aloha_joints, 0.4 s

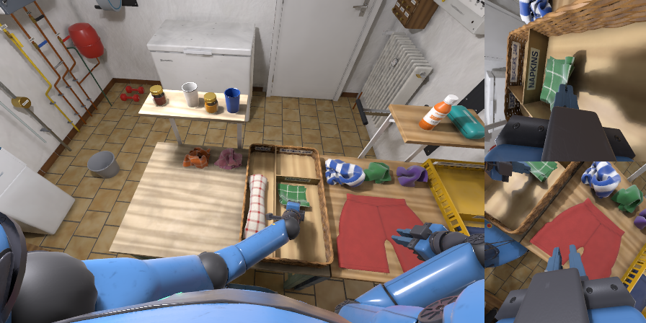R joints 58 2 121 27 -115 -94, 347 -467 244, 40 14 -91, 72 -66 21, 18. L joints -51 18 54 -40 -36 -19, 510 -185 49, 69 -26 -67, -70 0 -72, 2. Torso joints 801. Base. Head 6 54. Camera 103 7 917, 58 6 -81, 10 -99 0
[-0.893, 0.321, 0.935, -0.704, -0.622, -0.337, 0.02, 1.011, 0.028, 2.120, 0.473, -2.001, -1.649, 0.19, 0.801, 0.000, 0.000, 0.000, 0.100, 0.946]

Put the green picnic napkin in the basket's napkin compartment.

[-0.899, 0.321, 0.928, -0.693, -0.623, -0.336, 0.03, 1.011, 0.028, 2.120, 0.473, -2.002, -1.649, 0.19, 0.801, 0.000, 0.000, 0.000, 0.100, 0.946]
